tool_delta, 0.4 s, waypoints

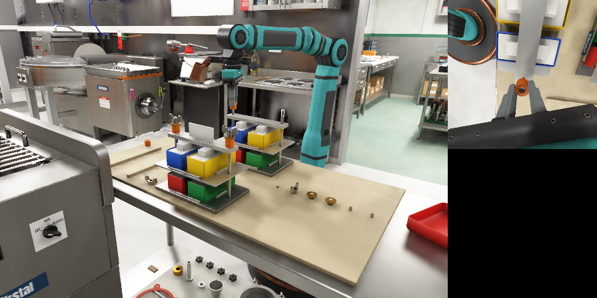R 35 243 1157, 3 100 3, -30 3 -95, 21. Base. Camera 465, 0 34 94, 100 -1 0

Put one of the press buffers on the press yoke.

R499500523500500500479
